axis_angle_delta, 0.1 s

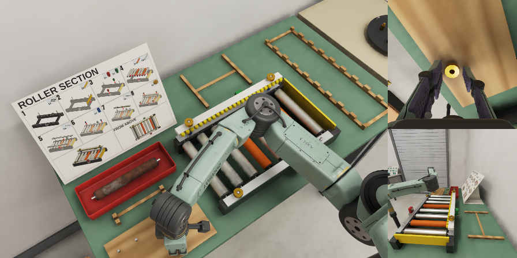R 464 408 888, 0 0 -100, 87 -49 0, 38. Base. Camera 236 486 1815, 46 -29 -84, -55 -84 -2

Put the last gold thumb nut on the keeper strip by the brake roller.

position: 0.0 0.0 -0.6
base: 0.0 0.0 0.0
